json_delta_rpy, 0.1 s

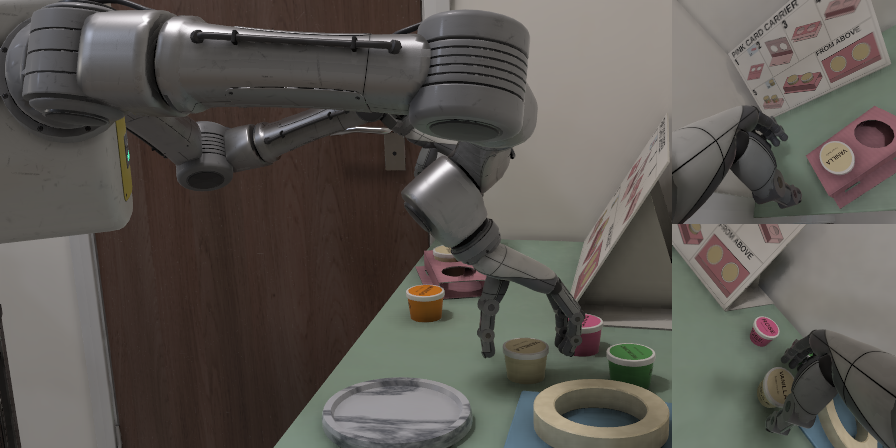R 607 -155 847, 0 0 -100, 98 -21 0, 81, tips 11 2 134, 25 99 136, 6 100 135, -11 100 131. L 692 345 917, 0 0 -100, -97 25 0, 73, tips 11 -6 134, 25 -95 136, 7 -96 136, -11 -96 132. Base. Camera 107 -1231 1334, 23 94 -26, 97 -25 -6

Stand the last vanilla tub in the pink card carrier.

{"right": {"grip": 0.62, "thumb": {"thumb_x": 1.2, "thumb_y": 3.6, "thumb_z": 0.3}, "index": {"index_x": 0.0, "index_y": -3.0, "index_z": 0.0}, "middle": {"middle_x": 0.0, "middle_y": -3.0, "middle_z": 0.0}, "ring": {"ring_x": 0.0, "ring_y": -3.8, "ring_z": 0.0}}, "left": {"position": {"x": 2.2, "y": 8.5, "z": 2.9}}}
